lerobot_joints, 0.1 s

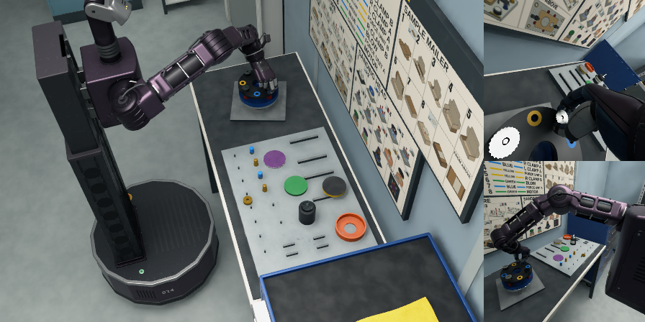R joints 107 -16 -140 64 -71 81 -40, 538 30 116, 0 0 -100, 30 -95 0, 18, tips 13 23 104, 21 54 105, 5 53 105, -8 34 48, -18 34 44. Torso joints 589. Base. Camera 129 -1400 1577, 12 61 -78, 96 -28 -7
{"j1.pos": 107.4, "j2.pos": -16.1, "j3.pos": -140.0, "j4.pos": 64.2, "j5.pos": -70.9, "j6.pos": 80.7, "j7.pos": -39.9, "grip.pos": 22, "thumb_x.pos": 12.6, "thumb_y.pos": 23.3, "thumb_z.pos": 104.0, "index_x.pos": 20.8, "index_y.pos": 54.0, "index_z.pos": 104.9, "middle_x.pos": 4.8, "middle_y.pos": 53.5, "middle_z.pos": 104.7, "ring_x.pos": -8.1, "ring_y.pos": 34.2, "ring_z.pos": 47.9, "little_x.pos": -17.8, "little_y.pos": 33.7, "little_z.pos": 43.8, "t1.pos": 588.6, "forward.pos": 0.0, "left.pos": 0.0, "turn_left.pos": 0.0}

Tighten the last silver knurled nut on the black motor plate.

{"j1.pos": 107.6, "j2.pos": -15.8, "j3.pos": -139.8, "j4.pos": 64.7, "j5.pos": -71.0, "j6.pos": 80.7, "j7.pos": -39.8, "grip.pos": 4, "thumb_x.pos": 14.7, "thumb_y.pos": 40.2, "thumb_z.pos": 99.1, "index_x.pos": 19.1, "index_y.pos": 45.7, "index_z.pos": 102.3, "middle_x.pos": 5.0, "middle_y.pos": 46.3, "middle_z.pos": 101.8, "ring_x.pos": -8.2, "ring_y.pos": 33.8, "ring_z.pos": 48.4, "little_x.pos": -17.5, "little_y.pos": 33.7, "little_z.pos": 43.8, "t1.pos": 588.7, "forward.pos": 0.0, "left.pos": 0.0, "turn_left.pos": 0.0}
